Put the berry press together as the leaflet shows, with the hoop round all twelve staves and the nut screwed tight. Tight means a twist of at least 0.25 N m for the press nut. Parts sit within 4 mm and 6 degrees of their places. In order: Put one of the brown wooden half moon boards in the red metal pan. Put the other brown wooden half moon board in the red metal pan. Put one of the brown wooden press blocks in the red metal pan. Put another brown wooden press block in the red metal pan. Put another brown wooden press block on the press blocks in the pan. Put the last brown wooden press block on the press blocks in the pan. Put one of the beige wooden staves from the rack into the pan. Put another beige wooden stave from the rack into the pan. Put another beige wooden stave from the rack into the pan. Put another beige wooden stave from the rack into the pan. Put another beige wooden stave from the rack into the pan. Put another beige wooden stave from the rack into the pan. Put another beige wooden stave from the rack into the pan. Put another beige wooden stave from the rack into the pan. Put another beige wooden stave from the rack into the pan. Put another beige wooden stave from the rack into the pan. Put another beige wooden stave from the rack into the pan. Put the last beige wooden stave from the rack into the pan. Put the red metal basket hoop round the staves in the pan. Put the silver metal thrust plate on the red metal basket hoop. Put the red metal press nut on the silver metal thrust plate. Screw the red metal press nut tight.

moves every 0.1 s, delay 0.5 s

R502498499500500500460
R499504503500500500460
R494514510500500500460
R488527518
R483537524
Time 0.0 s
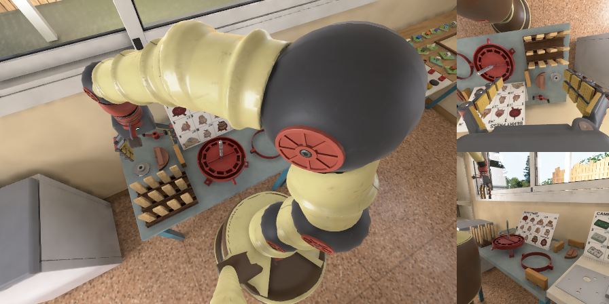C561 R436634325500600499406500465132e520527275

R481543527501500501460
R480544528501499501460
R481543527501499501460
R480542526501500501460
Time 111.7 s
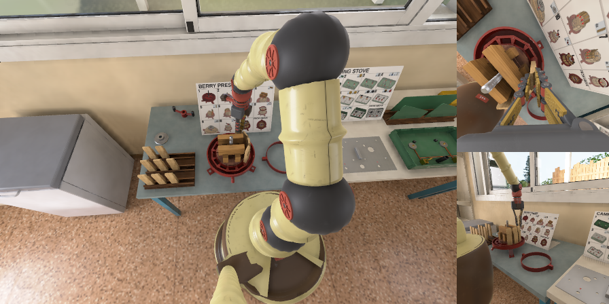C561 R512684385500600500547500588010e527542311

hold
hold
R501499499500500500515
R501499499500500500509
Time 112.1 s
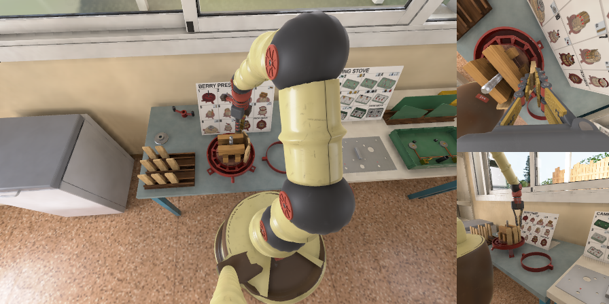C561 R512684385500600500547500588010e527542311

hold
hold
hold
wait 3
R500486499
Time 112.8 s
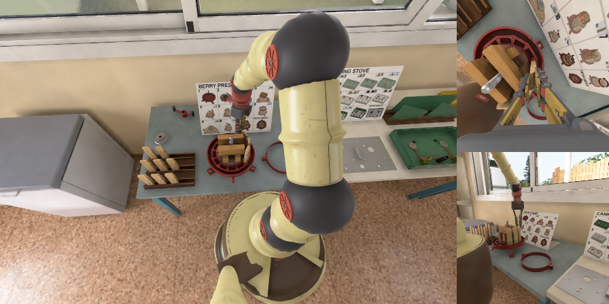C561 R512684385500600500547500588017e527542311

R500472498500500500513
R495458496
R487454493500498500500
R471463488500495500500
R457479483499492500500
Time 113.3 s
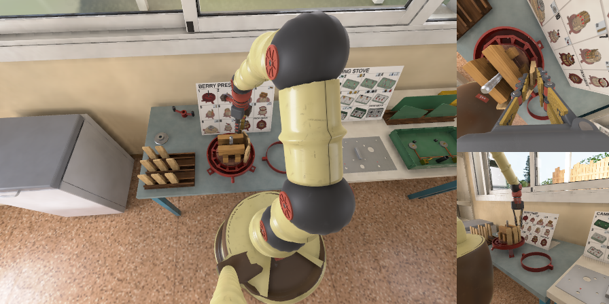C561 R512683384500600500547500588019e528541309

R450496479499491500500
R450507479500491501500
R451514477500491501500
R451515475499491501500
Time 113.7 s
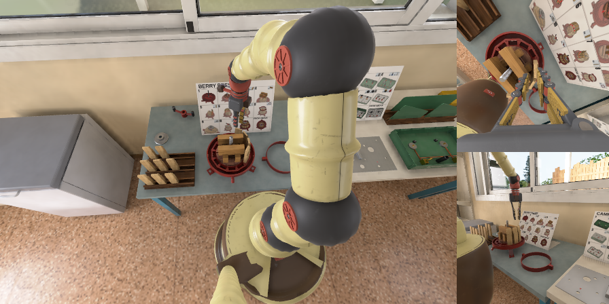C561 R506667382500600501544499590024e527535299

R452515475499490501500
R452514477500490501500
R452514477500491501500
R451514477500491501500
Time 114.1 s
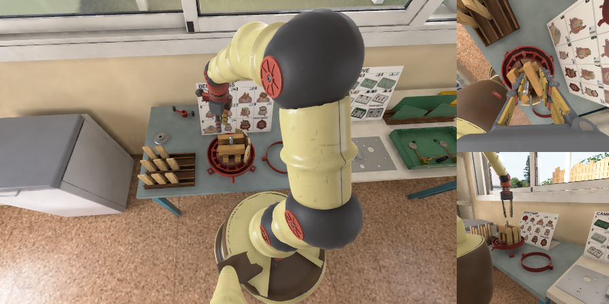C561 R485668374500600501532499595032e522535297

R451513478500491502500
R451513478499491502500
R453513478499491501500
R456513478500492501500
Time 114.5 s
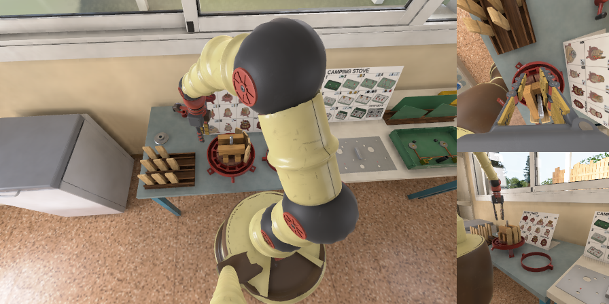C561 R465675364501600501519499598032e512538298

R462511481500493501500
R469508485500494502500
R478506490499495502500
R486504493
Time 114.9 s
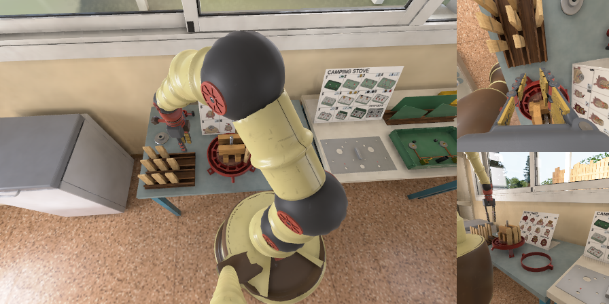C561 R445680356500600500507500600032e501542299

R493501496500499501500
hold
hold
hold
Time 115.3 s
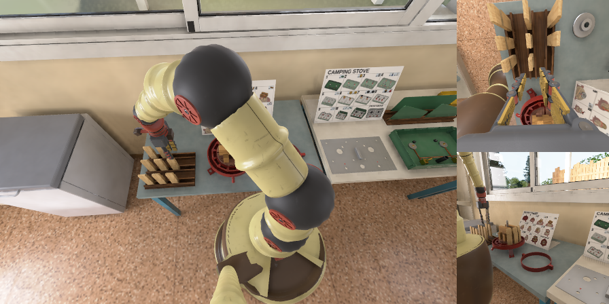C561 R431684350500600500498500600032e494546300

R501507501
R500516501
R500521500
R500519499500500500468
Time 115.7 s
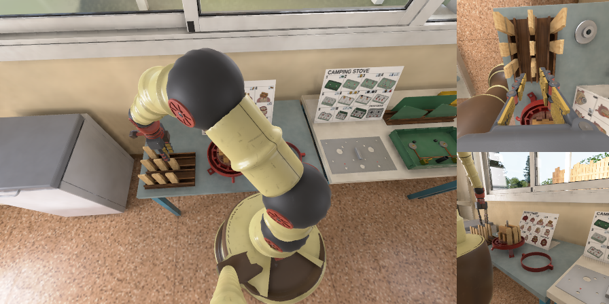C561 R429685349499600500497500600032e492547299

R502514499
R502509499
R502503500
hold
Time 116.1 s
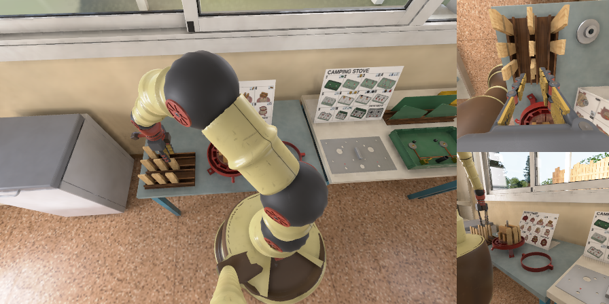C561 R428691349499600500497500600032e490550302

hold
hold
hold
hold
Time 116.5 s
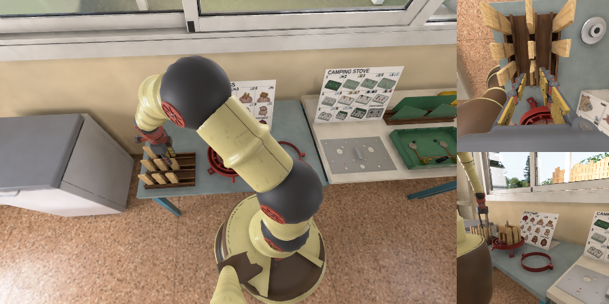C561 R429696349499600500497500600029e488552303

hold
hold
R502485499
R503469500
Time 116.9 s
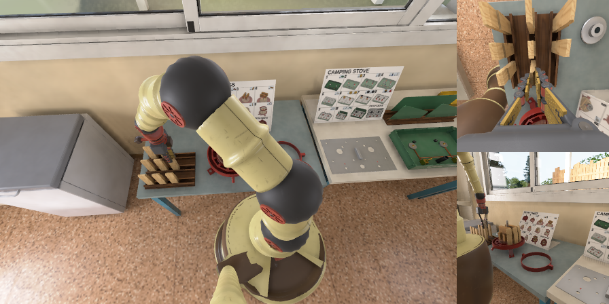C561 R429696349499600500497500600011e488552303

R507453504
R515448508
R526453516
R536463522
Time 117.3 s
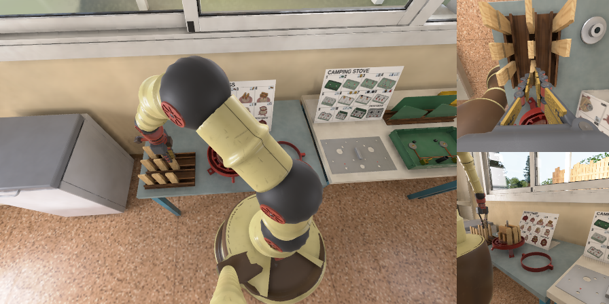C561 R429695349500600500497500600010e489551302

R544473526
R548479528
R550484528
R550485528
